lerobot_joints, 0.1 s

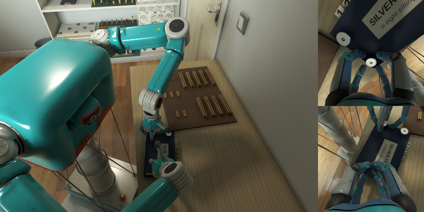R joints 65 33 -55 87 107 -85 62, 404 -41 843, -45 46 -76, 88 9 -46, 5, tips 0 -9 124, 9 0 123, 0 9 124, -9 0 123. L joints 100 41 -100 123 88 -63 -150, 331 98 817, 0 0 -100, 33 -94 0, 37, tips 0 25 123, 25 0 123, 0 -25 123, -25 0 123. Torso joints 364. Base. Camera 526 -369 1549, -22 64 -74, 94 33 0
{"right_j1.pos": 64.8, "right_j2.pos": 33.1, "right_j3.pos": -55.2, "right_j4.pos": 86.6, "right_j5.pos": 106.9, "right_j6.pos": -85.5, "right_j7.pos": 61.9, "right_grip.pos": 4, "right_thumb_x.pos": 0.0, "right_thumb_y.pos": -9.3, "right_thumb_z.pos": 123.7, "right_index_x.pos": 9.2, "right_index_y.pos": 0.0, "right_index_z.pos": 123.3, "right_middle_x.pos": 0.0, "right_middle_y.pos": 9.5, "right_middle_z.pos": 123.7, "right_ring_x.pos": -9.1, "right_ring_y.pos": 0.0, "right_ring_z.pos": 123.2, "left_j1.pos": 100.3, "left_j2.pos": 40.9, "left_j3.pos": -100.3, "left_j4.pos": 123.3, "left_j5.pos": 88.4, "left_j6.pos": -63.4, "left_j7.pos": -149.7, "left_grip.pos": 29, "left_thumb_x.pos": 0.0, "left_thumb_y.pos": 25.1, "left_thumb_z.pos": 122.8, "left_index_x.pos": 24.9, "left_index_y.pos": 0.0, "left_index_z.pos": 123.1, "left_middle_x.pos": 0.0, "left_middle_y.pos": -25.0, "left_middle_z.pos": 123.2, "left_ring_x.pos": -25.0, "left_ring_y.pos": 0.0, "left_ring_z.pos": 123.1, "t1.pos": 364.3, "forward.pos": 0.0, "left.pos": 0.0, "turn_left.pos": 0.0}

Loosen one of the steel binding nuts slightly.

{"right_j1.pos": 64.8, "right_j2.pos": 33.2, "right_j3.pos": -55.2, "right_j4.pos": 86.6, "right_j5.pos": 106.9, "right_j6.pos": -85.5, "right_j7.pos": 61.9, "right_grip.pos": 4, "right_thumb_x.pos": 0.0, "right_thumb_y.pos": -8.9, "right_thumb_z.pos": 123.5, "right_index_x.pos": 8.7, "right_index_y.pos": 0.0, "right_index_z.pos": 123.0, "right_middle_x.pos": 0.0, "right_middle_y.pos": 9.4, "right_middle_z.pos": 122.9, "right_ring_x.pos": -8.7, "right_ring_y.pos": 0.0, "right_ring_z.pos": 123.0, "left_j1.pos": 100.4, "left_j2.pos": 40.9, "left_j3.pos": -100.2, "left_j4.pos": 123.3, "left_j5.pos": 88.5, "left_j6.pos": -63.4, "left_j7.pos": -149.7, "left_grip.pos": 22, "left_thumb_x.pos": 0.0, "left_thumb_y.pos": 21.6, "left_thumb_z.pos": 122.8, "left_index_x.pos": 20.5, "left_index_y.pos": 0.0, "left_index_z.pos": 123.1, "left_middle_x.pos": 0.0, "left_middle_y.pos": -20.6, "left_middle_z.pos": 123.2, "left_ring_x.pos": -20.5, "left_ring_y.pos": 0.0, "left_ring_z.pos": 123.0, "t1.pos": 364.3, "forward.pos": -0.1, "left.pos": 0.1, "turn_left.pos": 0.0}
